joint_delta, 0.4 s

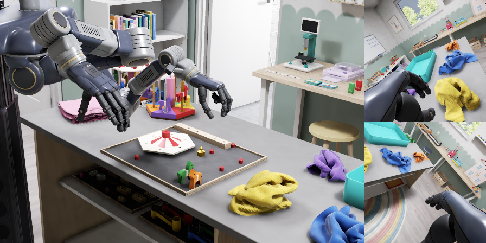R joints 3 106 62 109 -76 -112 -86, 297 -471 385, 1 0 -100, 94 -34 1, 96, tips 15 -12 123, 21 106 124, 4 106 125, -13 107 122, -28 104 102. L joints -6 45 -22 88 14 -73 17, 583 -37 255, 26 -26 -93, -89 30 -34, 27, tips 15 -26 125, 24 -68 126, 6 -68 125, -10 -41 66, -22 -40 59. Torso joints 576. Base. Camera 502 -1612 816, -2 94 -35, 100 3 2

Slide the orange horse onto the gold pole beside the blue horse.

Rt500500500 L597517306442633545514501t500500500r500500500l500500499 B500500500
